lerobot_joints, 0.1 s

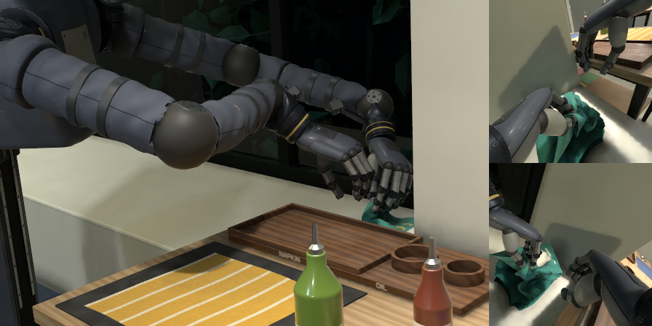R joints 69 17 -88 97 23 -84 96, 582 11 199, 18 8 -98, 97 -19 16, 24, tips 15 27 124, 21 67 125, 4 66 125, -13 67 122, -28 69 109. L joints 64 27 -76 49 122 -58 -49, 624 113 135, -27 -32 -91, -56 82 -12, 0, tips 17 -46 123, 21 -59 127, 4 -54 125, -12 -50 122, -28 -51 110. Torso joints 637. Base. Camera 646 -1367 652, -17 95 -27, 98 16 -7
{"right_j1.pos": 68.9, "right_j2.pos": 16.8, "right_j3.pos": -87.9, "right_j4.pos": 96.8, "right_j5.pos": 22.9, "right_j6.pos": -84.3, "right_j7.pos": 95.6, "right_grip.pos": 25, "right_thumb_x.pos": 14.9, "right_thumb_y.pos": 27.2, "right_thumb_z.pos": 124.4, "right_index_x.pos": 21.1, "right_index_y.pos": 66.6, "right_index_z.pos": 125.0, "right_middle_x.pos": 4.1, "right_middle_y.pos": 66.0, "right_middle_z.pos": 125.4, "right_ring_x.pos": -12.7, "right_ring_y.pos": 67.0, "right_ring_z.pos": 121.7, "right_little_x.pos": -27.5, "right_little_y.pos": 69.0, "right_little_z.pos": 109.0, "left_j1.pos": 63.9, "left_j2.pos": 27.4, "left_j3.pos": -76.3, "left_j4.pos": 49.3, "left_j5.pos": 122.2, "left_j6.pos": -57.6, "left_j7.pos": -48.6, "left_grip.pos": 0, "left_thumb_x.pos": 16.5, "left_thumb_y.pos": -45.9, "left_thumb_z.pos": 122.6, "left_index_x.pos": 20.8, "left_index_y.pos": -58.8, "left_index_z.pos": 126.7, "left_middle_x.pos": 4.0, "left_middle_y.pos": -54.2, "left_middle_z.pos": 124.8, "left_ring_x.pos": -12.4, "left_ring_y.pos": -49.5, "left_ring_z.pos": 121.8, "left_little_x.pos": -27.6, "left_little_y.pos": -51.1, "left_little_z.pos": 109.6, "t1.pos": 637.5, "forward.pos": 0.0, "left.pos": 0.0, "turn_left.pos": 0.0}

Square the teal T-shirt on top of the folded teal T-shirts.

{"right_j1.pos": 69.7, "right_j2.pos": 18.0, "right_j3.pos": -87.7, "right_j4.pos": 98.2, "right_j5.pos": 23.3, "right_j6.pos": -84.0, "right_j7.pos": 93.9, "right_grip.pos": 25, "right_thumb_x.pos": 14.9, "right_thumb_y.pos": 26.9, "right_thumb_z.pos": 124.2, "right_index_x.pos": 21.0, "right_index_y.pos": 67.1, "right_index_z.pos": 124.9, "right_middle_x.pos": 4.0, "right_middle_y.pos": 65.8, "right_middle_z.pos": 124.9, "right_ring_x.pos": -12.7, "right_ring_y.pos": 67.1, "right_ring_z.pos": 121.6, "right_little_x.pos": -27.4, "right_little_y.pos": 68.4, "right_little_z.pos": 108.9, "left_j1.pos": 62.9, "left_j2.pos": 30.8, "left_j3.pos": -77.7, "left_j4.pos": 57.5, "left_j5.pos": 119.3, "left_j6.pos": -51.1, "left_j7.pos": -43.9, "left_grip.pos": 0, "left_thumb_x.pos": 17.1, "left_thumb_y.pos": -55.5, "left_thumb_z.pos": 118.8, "left_index_x.pos": 20.8, "left_index_y.pos": -46.9, "left_index_z.pos": 122.2, "left_middle_x.pos": 4.4, "left_middle_y.pos": -50.2, "left_middle_z.pos": 122.8, "left_ring_x.pos": -12.4, "left_ring_y.pos": -50.3, "left_ring_z.pos": 121.8, "left_little_x.pos": -27.5, "left_little_y.pos": -51.1, "left_little_z.pos": 109.6, "t1.pos": 637.4, "forward.pos": 0.0, "left.pos": 0.0, "turn_left.pos": 0.0}
